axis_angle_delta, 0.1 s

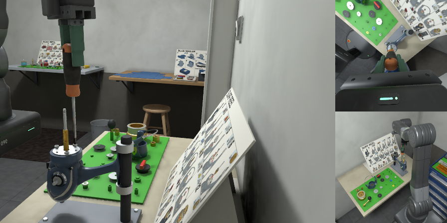R 488 -253 329, 3 3 -100, 76 -65 0, 31. Base. Camera 747 -768 373, -13 96 -25, 99 15 5

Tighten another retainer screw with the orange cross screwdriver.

position: 0.1 -0.2 -0.1; rotation: 0.00 0.00 -1.00 29.0; gripper: 0.1
base: 0.0 0.0 0.0
